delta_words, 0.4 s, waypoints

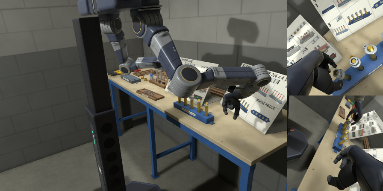R 364 451 856, 0 100 0, -36 0 93, 23, tips 16 20 124, 15 73 125, 7 43 74, -10 41 66, -22 39 60. L 228 464 1233, 0 100 -1, -93 0 -37, 24, tips 15 -20 124, 15 -74 125, 6 -44 74, -10 -40 66, -21 -39 59. Base. Camera 595, -3 35 93, 100 8 0

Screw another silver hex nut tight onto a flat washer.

R right 1 tipaway 0 close 1t500500500i500500500m500500500r500500500l500500500 L down 2 away 2 tipaway 1 ccw 17 close 6t500496501i500504499m500500500r500500500l500499500 B500500500
